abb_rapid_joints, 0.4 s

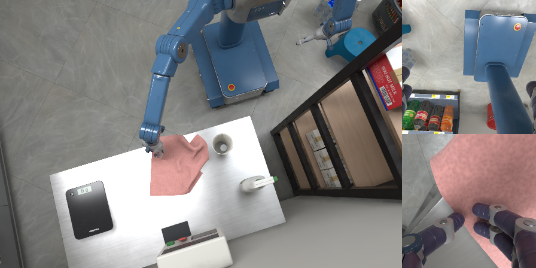R joints 124 43 46 -25 -60 -75, 605 -641 21, 16 -13 -98, 70 71 2, 8, tips 0 -14 145, 12 12 146, -12 12 146. L joints 168 0 140 0 -41 90, 308 225 34, -25 0 -97, 0 -100 0, 126, tips 0 75 145, 12 -74 147, -12 -74 147. Torso joints 664. Camera 832 -490 1396, -17 5 -98, 29 96 0
T_ROB_R: MoveAbsJ [123.8,43.0,45.5,-24.8,-59.5,-74.7], vmax, fine, tool0;
T_ROB_R: g_MoveTo 8.4;
T_ROB_R: Set_thumb [0.0,-13.5,145.5];
T_ROB_R: Set_index [11.5,11.7,146.2];
T_ROB_R: Set_middle [-11.5,12.3,146.3];
T_ROB_L: MoveAbsJ [167.8,-0.3,139.9,0.4,-40.9,89.7], vmax, fine, tool0;
T_ROB_L: g_MoveTo 126.1;
T_ROB_L: Set_thumb [0.0,75.1,145.4];
T_ROB_L: Set_index [11.5,-74.1,146.5];
T_ROB_L: Set_middle [-11.5,-74.1,146.5];
Set_torso [663.5];

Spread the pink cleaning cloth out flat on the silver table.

T_ROB_R: MoveAbsJ [116.2,42.4,33.9,-18.2,-63.3,-83.4], vmax, fine, tool0;
T_ROB_R: g_MoveTo 8.6;
T_ROB_R: Set_thumb [0.0,-14.2,145.3];
T_ROB_R: Set_index [11.5,12.2,146.0];
T_ROB_R: Set_middle [-11.5,12.6,147.0];
T_ROB_L: MoveAbsJ [167.6,-0.7,139.8,1.0,-41.0,89.3], vmax, fine, tool0;
